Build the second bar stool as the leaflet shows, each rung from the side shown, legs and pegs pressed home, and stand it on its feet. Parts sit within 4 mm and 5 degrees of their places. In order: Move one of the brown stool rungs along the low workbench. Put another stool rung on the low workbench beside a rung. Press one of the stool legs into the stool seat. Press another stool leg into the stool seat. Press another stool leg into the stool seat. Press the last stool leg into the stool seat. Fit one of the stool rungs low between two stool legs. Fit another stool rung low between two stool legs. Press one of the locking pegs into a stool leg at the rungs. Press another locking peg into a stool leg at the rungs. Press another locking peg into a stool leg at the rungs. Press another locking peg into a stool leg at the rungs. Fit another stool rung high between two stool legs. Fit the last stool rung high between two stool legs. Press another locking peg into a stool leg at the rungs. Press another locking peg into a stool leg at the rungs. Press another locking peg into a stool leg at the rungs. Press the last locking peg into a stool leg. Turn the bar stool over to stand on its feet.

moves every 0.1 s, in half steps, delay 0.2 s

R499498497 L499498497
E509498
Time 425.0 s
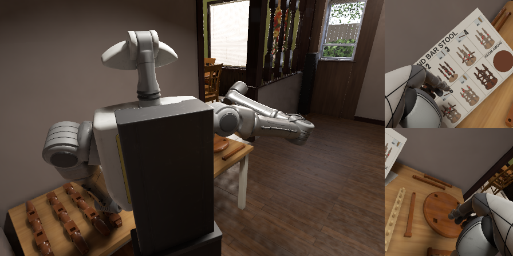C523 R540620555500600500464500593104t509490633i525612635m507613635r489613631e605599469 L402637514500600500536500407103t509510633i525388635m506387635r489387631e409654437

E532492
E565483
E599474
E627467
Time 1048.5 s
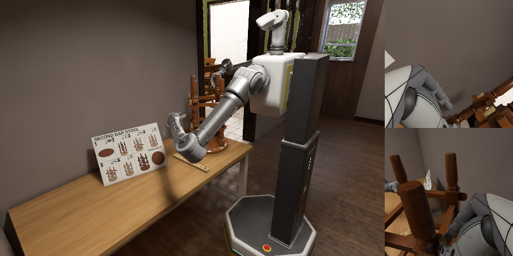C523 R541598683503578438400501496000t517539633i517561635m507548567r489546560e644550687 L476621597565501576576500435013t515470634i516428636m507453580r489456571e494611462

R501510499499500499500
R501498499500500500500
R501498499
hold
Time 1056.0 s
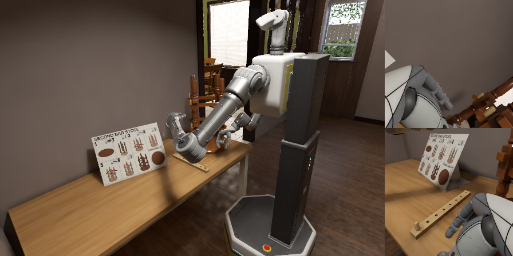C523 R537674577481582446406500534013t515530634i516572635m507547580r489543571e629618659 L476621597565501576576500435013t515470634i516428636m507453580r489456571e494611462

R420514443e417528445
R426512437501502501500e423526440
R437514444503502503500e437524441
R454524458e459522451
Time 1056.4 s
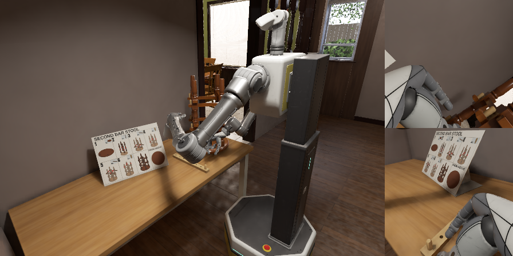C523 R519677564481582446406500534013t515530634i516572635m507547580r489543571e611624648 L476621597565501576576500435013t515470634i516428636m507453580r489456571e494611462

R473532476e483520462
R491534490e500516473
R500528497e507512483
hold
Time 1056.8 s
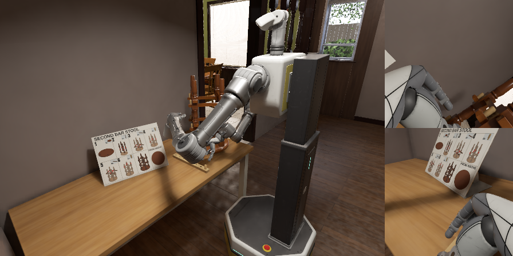C523 R512684558480582447406499534013t515530634i516572635m507547580r489543571e606628639 L476621597565501576576500435013t515470634i516428636m507453580r489456571e494611462

hold
hold
hold
hold
hold
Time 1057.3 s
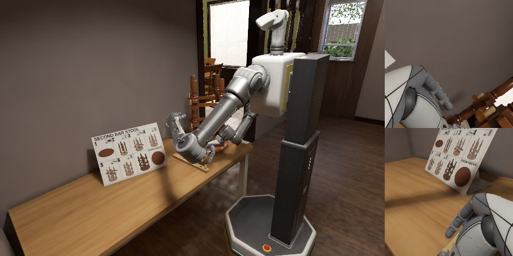C523 R512686558479582447406499534013t515530634i516572635m507547580r489543571e606629638 L476621597565501576576500435013t515470634i516428636m507453580r489456571e494611462

R503498503
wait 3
R502506496500498503500
R500516494
R500524494
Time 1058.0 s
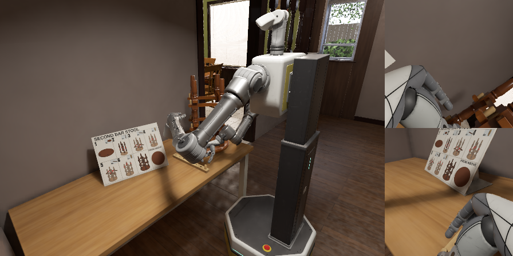C523 R512686558479582447406498534013t515530634i516572635m507547580r489543571e607629638 L476621597565501576576500435013t515470634i516428636m507453580r489456571e494611462

R501528499
R503528500
R501522499
R500514500
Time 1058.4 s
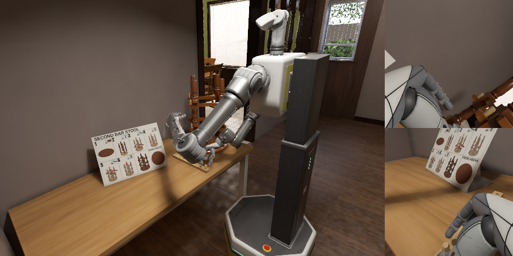C523 R512692557479582447406498533013t515530634i516572635m507547580r489543571e609632635 L476621597565501576576500435013t515470634i516428636m507453580r489456571e494611462

R500506500
hold
R501500499
R503500500e494496502
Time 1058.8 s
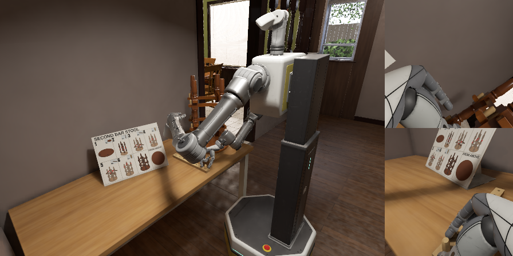C523 R512694557479582447406498533013t515530634i516572635m507547580r489543571e609633633 L476621597565501576576500435013t515470634i516428636m507453580r489456571e494611462

hold
hold
R504498502
R506498500
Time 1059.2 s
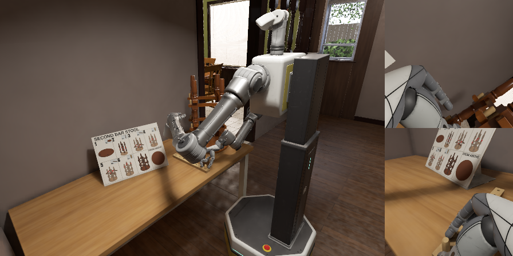C523 R512694557479582447406498533013t515530634i516572635m507547580r489543571e609632634 L476621597565501576576500435013t515470634i516428636m507453580r489456571e494611462

hold
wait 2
Rt501504500i500497500
Rt501505500i500496500
Rt501505500i500496500
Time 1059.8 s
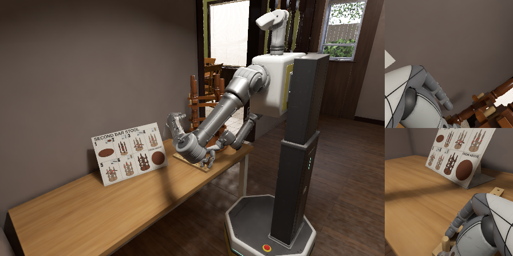C523 R512694557479582447406498533011t515532634i517571635m507547580r489543571e609632634 L476621597565501576576500435013t515470634i516428636m507453580r489456571e494611462

Rt501505500i500495500
Rt501505500i501495500
hold
Rt501505500i501495500
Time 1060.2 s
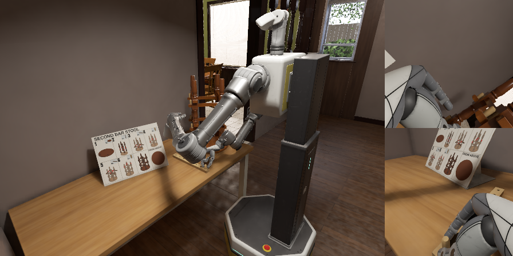C523 R512694557479582447406498533003t516537634i517566636m507547580r489543571e609632634 L476621597565501576576500435013t515470634i516428636m507453580r489456571e494611462

Rt501509497i501491497m500500499r500500499
Rt502519492i503481492m500500496r500500497
Rt503527488i505473487
Rt503527488m500500497r500500497
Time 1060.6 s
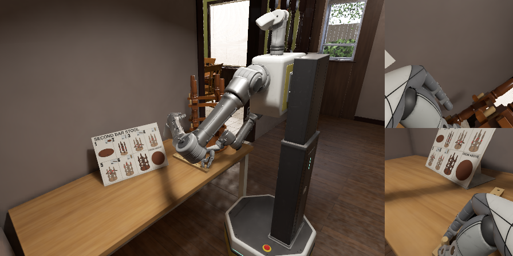C523 R512694557479582447406498533000t517539634i518563635m507547578r489543569e609632634 L476621597565501576576500435013t515470634i516428636m507453580r489456571e494611462

Rt503527489m500500497r500500497
Rt503527489m500500497r500500497
Rt503527489m500500497r500500497
Rt503527488m500500497r500501497
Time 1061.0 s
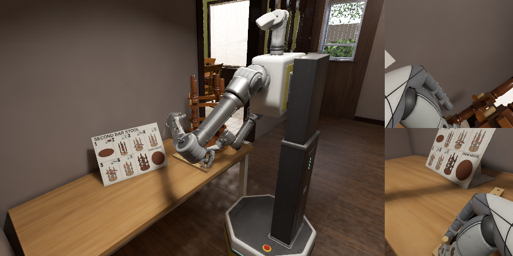C523 R512694557479582447406498533000t517539634i517563635m507547575r489543566e609632634 L476621597565501576576500435013t515470634i516428636m507453580r489456571e494611462

R501496501t503527488m500500497r500501497
R503490503t503527488m500500497r500501497
R503484503t503526489m500500497r500501498
R501480501t503526489m500500497
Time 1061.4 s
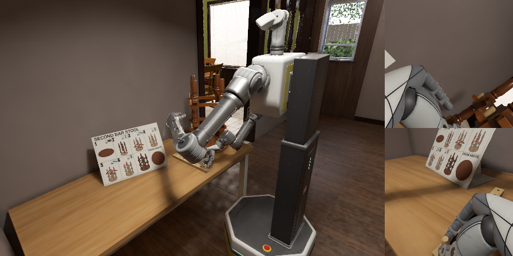C523 R512693558479582447406498533000t517540634i517563635m507548571r489544562e609632634 L476621597565501576576500435013t515470634i516428636m507453580r489456571e494611462

R500474500t503526489m500501497r500502499
R501464499t503526489
R501460499t503526489e486484520
R503458500t503526489e484482522
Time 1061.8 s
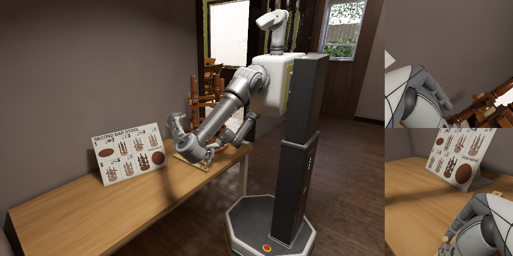C523 R512688558479582447406498534000t517540634i517563635m507549568r489546561e608630637 L476621597565501576576500435013t515470634i516428636m507453580r489456571e494611462

R516460512t503526489e500480530
R539464529t503526489e524480543
R557468546499500499500t503526489e543478555
R567470558t503526489e556472563
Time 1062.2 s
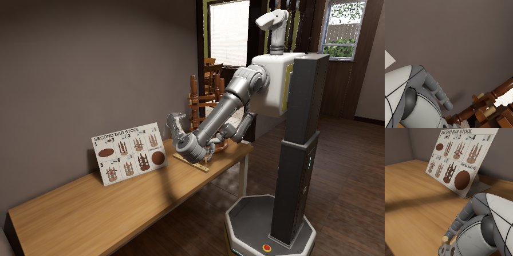C523 R516680560479582447406498534000t517540634i517563635m507549568r489547560e609627643 L476621597565501576576500435013t515470634i516428636m507453580r489456571e494611462

R574472563497500497500t503526489e565466565
R580474563t503526489e576464561
R586480561t503526489e583464555
R588484561t502526489e591462548
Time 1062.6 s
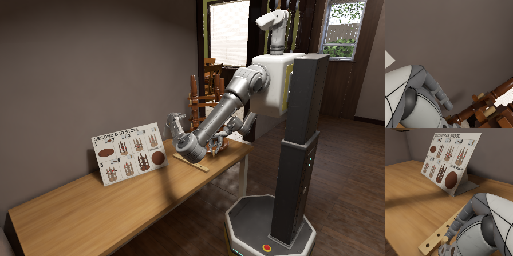C523 R530674573480582446406499534000t517540634i517563635m507549568r489547560e623620656 L476621597565501576576500435013t515470634i516428636m507453580r489456571e494611462

R588488561t502526489e594458543
R586488561t502526489
R584488562t502526489
R580486566500498500500t502526489e592438531
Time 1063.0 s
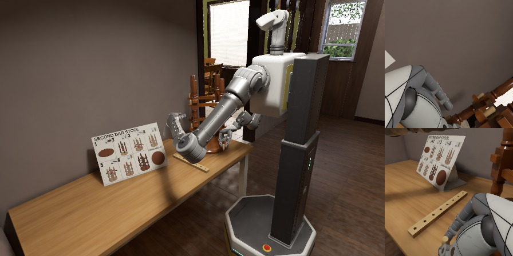C523 R548671585480582446406499534000t517540634i517563635m507549568r489547560e642612665 L476621597565501576576500435013t515470634i516428636m507453580r489456571e494611462

R575482570500496500500t502526489
R574478571t502526489
R569474569499494499500t502526489
R566470572t502526489
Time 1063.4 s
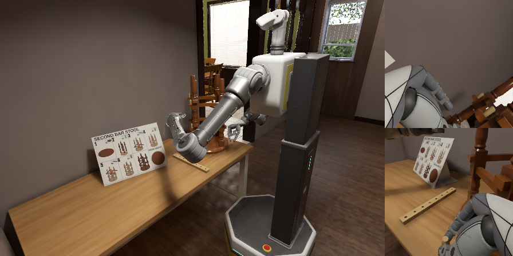C523 R565667601481582446405500532000t517540634i517563635m507549568r489547560e662599670 L476621597565501576576500435013t515470634i516428636m507453580r489456571e494611462

R561466575500494500500t502526489
R558466577500494500500t502526489
R553462581499494501500t502526489
R547456584499494501500t502526489
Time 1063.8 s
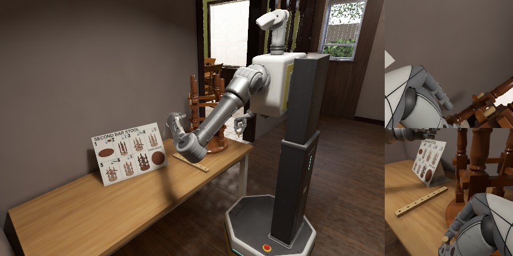C523 R576661615483582446404500529000t517540634i517563635m507549568r489547560e677581672 L476621597565501576576500435013t515470634i516428636m507453580r489456571e494611462

R539450583500492500500t502526489
R529448584499492499500t502526489
R520446583499492499500t502526489
R516446582500492500500t502526489e513440499
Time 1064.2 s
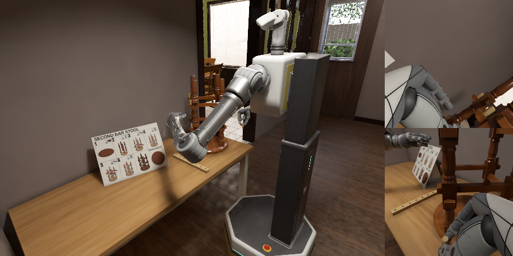C523 R585650634487582444403500523000t517540634i517563635m507549568r489547560e687564671 L476621598565501576576500435013t515470634i516428636m507453580r489456571e494611462

R512444580500492500500t502526489e507448499
R511444579500492500500t502526489e503450500
R502440578500492500500t502526489
R495440573499492501500t502526489
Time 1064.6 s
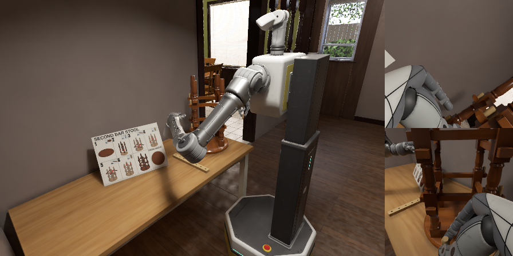C523 R588639649490582444402500518000t517540634i517563635m507549568r489547560e689551671 L476620598565501576576500435013t515470634i516428636m507453580r489456571e494611462

R487436573500492500500t502526489
R481432575500492500500t502526489
R474430574500492500500t502526489
R466430567500492500500t502526489
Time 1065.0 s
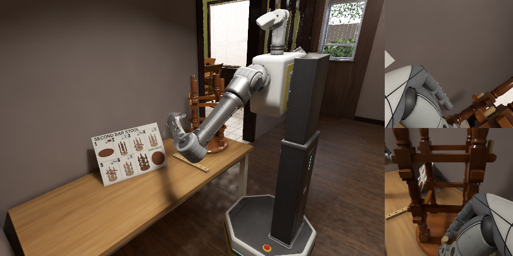C523 R585625667493582443401500512000t517540634i517563635m507549568r489547560e686544673 L476621598565501576576500435013t515470634i516428636m507453580r489456571e494611462

R458432564500492500500t502526489
R449430566500494500500t502526489
R446432566500494500500t502526489
R449434563500492500500t502526489
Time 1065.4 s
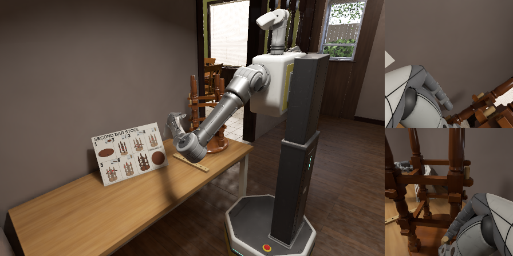C523 R576611682496582442400500507000t517540634i517563635m507549568r489547560e679544677 L476621598565501576576500435013t515470634i516428636m507453580r489456571e494611462

R448436559500492500500t502526489
R440438553501492499500t502526489
R426446544501494499500t502526489
R414454536501494501500t502526489
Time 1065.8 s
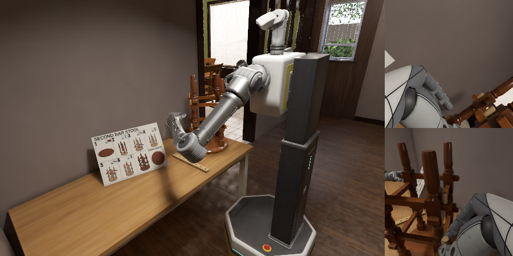C523 R566599693499582442400500501000t517540634i517563635m507549568r489547560e665546683 L476621598565501576576500435013t515470634i516428636m507453580r489456571e494611462

R406466524501496501500t502526489
R401478512t502526489
R399484501501498499500t502526489
R400484495t502526489
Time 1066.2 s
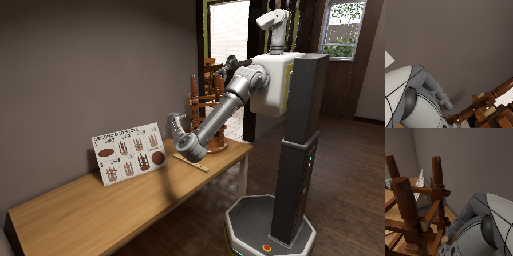C523 R547592699501581442400500498000t517540634i517563635m507549568r489547560e645548687 L476621598565501576576500435013t515470634i516428636m507453580r489456571e494611462

R400486490503498500500t502526489
R399490482503498503500t502526489
R400492474t502526489
R403496466t502526488
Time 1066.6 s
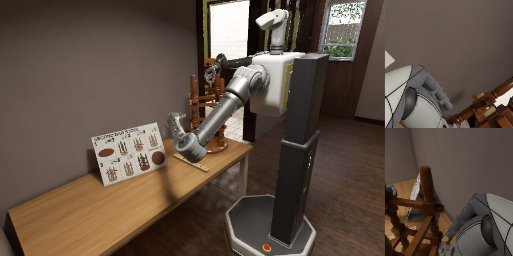C523 R523589697502582442400500496000t517540634i517563635m507549568r489547560e624550687 L476621598565501576576500435013t515470634i516428636m507453580r489456571e494611462

R406498460t502526488
R408498456t502526489
R418500455501500504500t502526489
R435506456t502526489
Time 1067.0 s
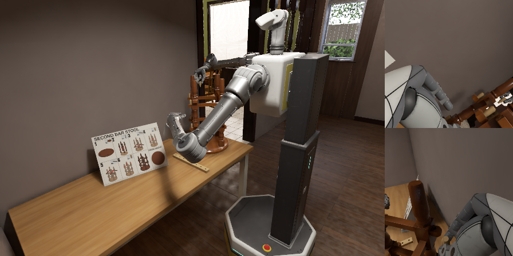C523 R506589691502582442400500496000t517540634i517563635m507549568r489547560e606550684 L476621598565501576576500435013t515470634i516428636m507453580r489456571e494611462

R460508461t502526489
R484510464t502526489
R500510473t502526489
R507506486t502526489
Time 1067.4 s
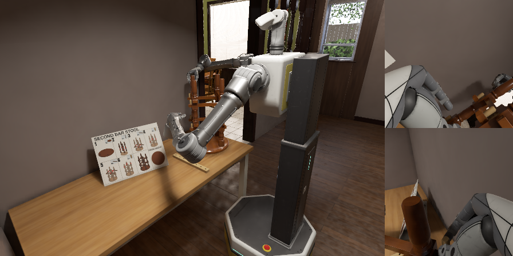C523 R495590683501582443400498496000t517540634i517563635m507549568r489547560e599552682 L476621597565501576576500435013t515470634i516428636m507453580r489456571e494611461

R504500496t502526489
Rt502526489
Rt501526489
R503500497t501526489
R503502492t501526489
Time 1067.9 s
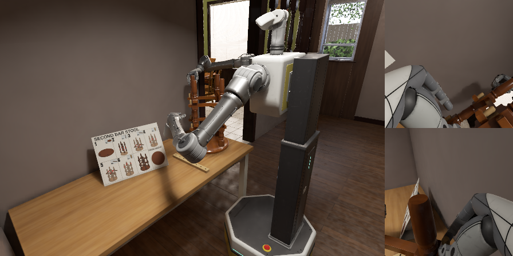C523 R496591681501582443400498496000t517540634i517563635m507549568r489547560e600552682 L476621597565501576576500435013t515470634i516428636m507453580r489456571e494611462

R504504489t501526489
R504504489t501526489
R503502492t501526489
R502502496t501526489
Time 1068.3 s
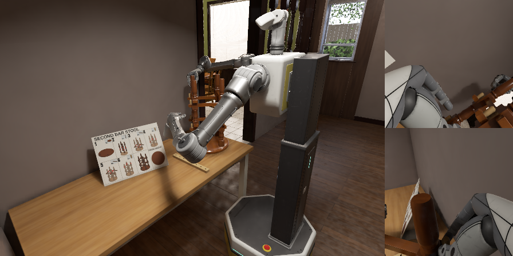C523 R496592679501582443400498496000t517540634i517563635m507549568r489547560e601552682 L476621597565501576576500435013t515470634i516428636m507453580r489456571e494611462

R501502499t501526489
R503504500t501526489
R504504499t501526489
R503506497t501526489
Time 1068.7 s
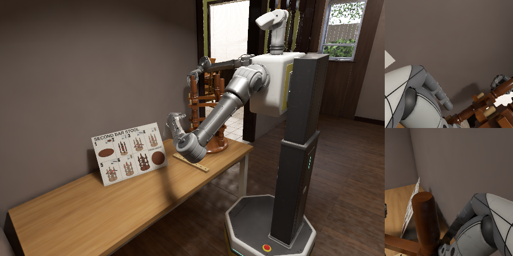C523 R496593679501582443400498496000t517540634i517563635m507549568r489547560e601553682 L476621597565501576576500435013t515470634i516428636m507453580r489456571e494611462

R501506499t501526489
R501506499t501526489i505474488
R503508500t501526489
R504508499t501526489
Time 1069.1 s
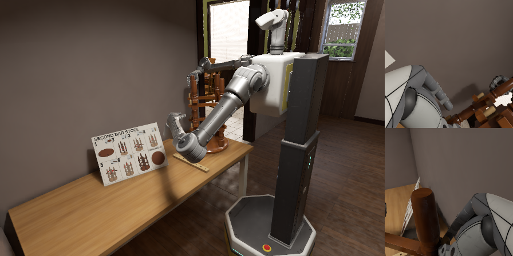C523 R496595679501582443400498496000t517540634i517563635m507549568r489547560e601554682 L476621597565501576576500435013t515470634i516428636m507453580r489456571e494611462

Rt501526489
R503502500t501526489
Rt501526489
Rt501526489
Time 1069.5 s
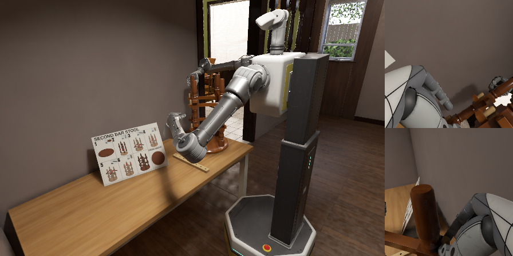C523 R496596679501582443400498496000t517540634i517563635m507549568r489547560e601554682 L476621597565501576576500435013t515470634i516428636m507453580r489456571e494611462

Rt501527489
R503504497t501527488i505473487
R503508497t501527488
R503508500t501527488
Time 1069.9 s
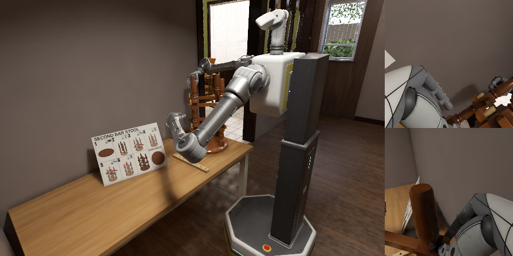C523 R496596679501582443400498496000t517540634i517563635m507549568r489547560e601555682 L476621597565501576576500435013t515470634i516428636m507453580r489456571e494611462

R503508500t501527488
Rt501527488
R501510499t501527488
Rt501527488
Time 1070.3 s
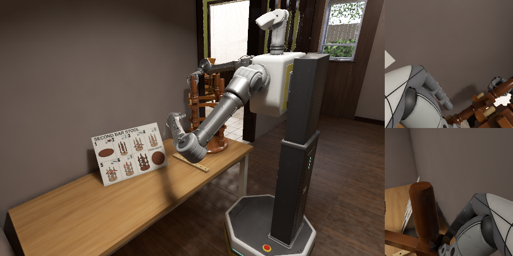C523 R496597679501582442400498496000t517540634i517563635m507549568r489547560e601555682 L476621597565501576576500435013t515470634i516428636m507453580r489456571e494611462

R503510497t501527488
R504510499t501527488
R504512499500500500500t501527488
Rt501527488
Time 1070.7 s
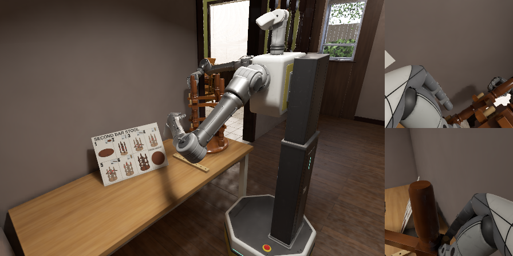C523 R496597679500582442400498496000t517540634i517563635m507549568r489547560e601556682 L476621597565501576576500435013t515470634i516428636m507453580r489456571e494611462

R501508499t501527488
R501508499t501527488
R503510497t501527488
R503512497t501527488
Rt501527488
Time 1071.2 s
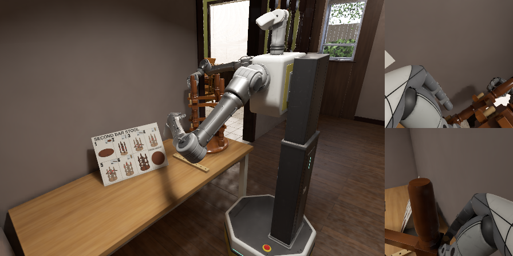C523 R496598679500582442400497496000t517540634i517563635m507549568r489547560e601556682 L476621597565501576576500435013t515470634i516428636m507453580r489456571e494611462

Rt501527488
Rt501527488
R503514497t501527488
Rt501527488
Rt501527488
R501512499t501527488
Rt501527488
Rt501527488
Rt501527488
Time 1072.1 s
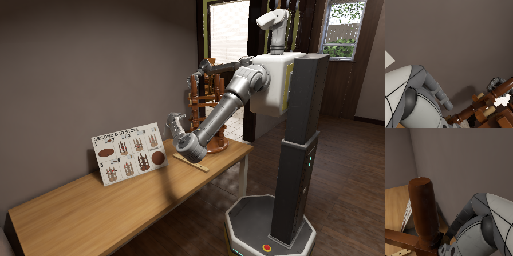C523 R496598679500582442400497496000t517540634i517563635m507549568r489547560e601556682 L476621597565501576576500435013t515470634i516428636m507453580r489456571e494611462

Rt501527488
Rt501527488
R503508497t501527488
R503504497t501527488
R503500497t501527488
R503498497t501527488
R503496497t501527488
R503494497t501527488
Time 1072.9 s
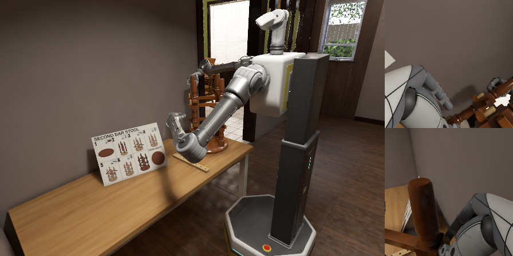C523 R496598679501582442400498496000t517540634i517563635m507549568r489547560e601556682 L476621597565501576576500435013t515470634i516428636m507453580r489456571e494611462

R503492497t501527488
R503492497t501527488
R503492497t501527488
R503498497t501527488
